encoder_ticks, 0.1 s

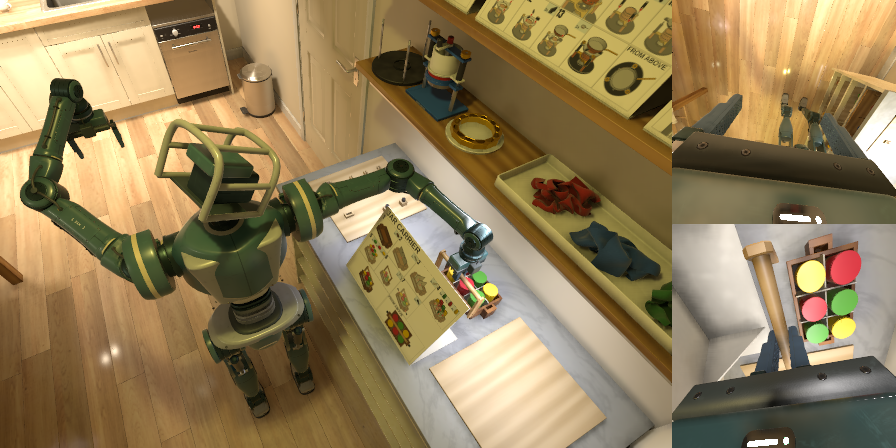R joints 121 88 62 80 88 88 -169, -247 -622 172, 1 0 -100, 2 -100 0, 15. L joints 114 35 -85 65 100 -115 33, 530 262 418, 0 0 -100, 0 -100 0, 110. Torso joints 472. Base. Camera -657 35 1274, 55 -28 -79, -44 -90 1
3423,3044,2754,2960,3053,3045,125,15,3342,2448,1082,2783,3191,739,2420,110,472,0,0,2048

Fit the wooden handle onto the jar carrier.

3420,3055,2750,2947,3061,3049,128,0,3342,2448,1082,2783,3191,739,2420,110,472,0,0,2048
